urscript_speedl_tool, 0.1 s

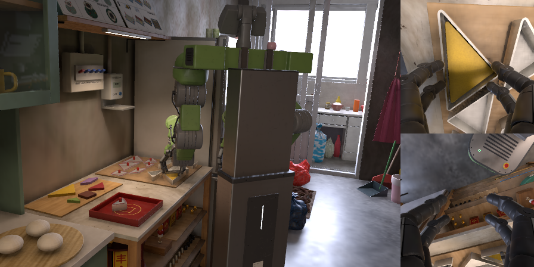R 167 507 1725, 0 100 0, -60 0 -80, 60, tips 18 -38 147, 18 37 147, -18 37 147, -18 -38 147. L -117 568 1759, -1 100 0, -95 -1 32, 71, tips 19 44 146, 18 -43 147, -18 -44 147, -18 41 146. Base. Camera 616, 1 20 98, 100 -5 0

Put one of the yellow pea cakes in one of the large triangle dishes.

speedl(in_tool([0.000, 0.000, 0.000, 0.00, 0.00, 0.00]), a=5) # right
rq_move(133) # right
set_thumb([0.000, 0.000, 0.000]) # right
set_index([0.000, 0.000, 0.000]) # right
set_middle([0.000, 0.000, 0.000]) # right
set_ring([0.000, 0.000, 0.000]) # right
speedl(in_tool([0.079, 0.068, -0.060, 0.00, 0.00, 0.00]), a=5) # left
rq_move(85) # left
set_thumb([0.000, 0.000, 0.000]) # left
set_index([0.000, 0.000, 0.000]) # left
set_middle([0.000, 0.000, 0.000]) # left
set_ring([0.000, 0.000, 0.000]) # left
set_base([0.000, 0.000, 0.00])
